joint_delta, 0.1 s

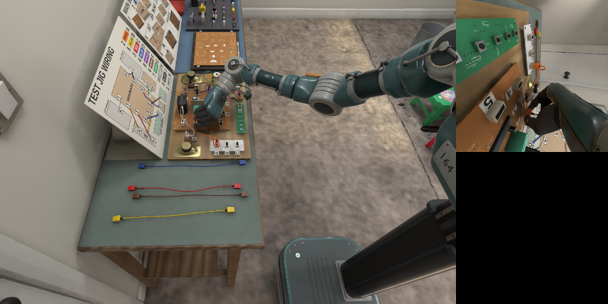R joints 18 33 20 52 -94 78 25, 562 -432 825, 78 4 -62, -2 100 5, 3, tips 16 35 124, 16 60 125, 6 45 63, -10 42 56, -22 42 51. Torso joints 778. Base. Camera 478 207 1550, -3 -57 -82, -100 3 1

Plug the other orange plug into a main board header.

R497501501505501501503497t504515495i502484494m500500500r500499500l501499500
